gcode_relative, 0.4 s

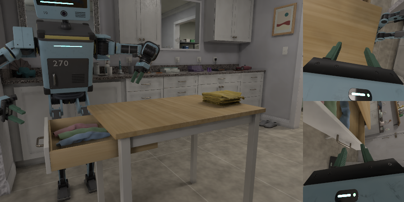R 540 -268 780, 60 70 -38, 34 21 92, 42. L 465 338 910, -1 -49 -87, -100 0 1, 70. Base. Camera 1630 -150 1017, -87 45 -18, 46 89 -1

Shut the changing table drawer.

T1 G91 G1 X2.6 Y-4.8 Z-26.2 A-1.2 B-7.7 C2.0 S42.4
